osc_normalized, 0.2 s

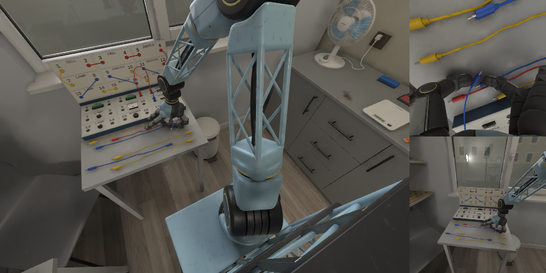R 599 55 7, 5 11 -99, 45 89 12, 19, tips 0 -22 158, 30 125 157, 0 20 160, -30 125 157. Base. Camera 6 170 692, 53 -27 -80, -46 -89 0

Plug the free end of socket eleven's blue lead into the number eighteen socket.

[0.000, 0.000, 0.000, 0.000, 0.000, 0.000, 0.76, 0.000, 0.007, 0.003, 0.000, 0.000, 0.000, 0.000, -0.013, 0.000, 0.000, 0.000, 0.000, 0.000, 0.000, 0.000]
